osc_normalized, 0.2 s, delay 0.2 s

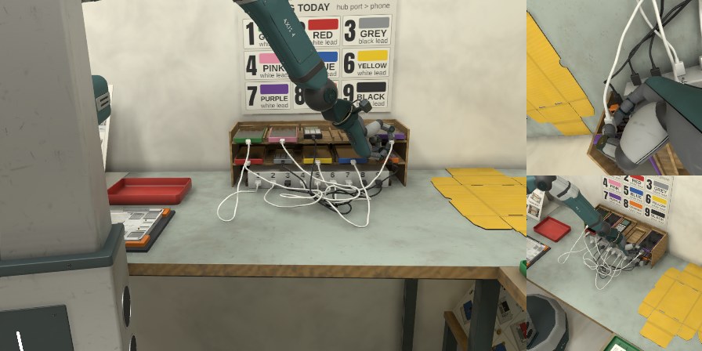R 275 -730 946, 22 -97 -5, 10 8 -99, 0, tips 22 36 107, 19 54 107, 6 45 63. Base. Camera -712 -262 1178, 95 -14 -29, -15 -99 -3

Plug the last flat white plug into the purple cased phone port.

[-0.011, -0.001, 0.002, 0.000, 0.000, 0.000, 1.00, 0.000, 0.000, 0.000, 0.000, 0.000, 0.000, 0.000, 0.000, 0.000, 0.001, 0.000, 0.001]
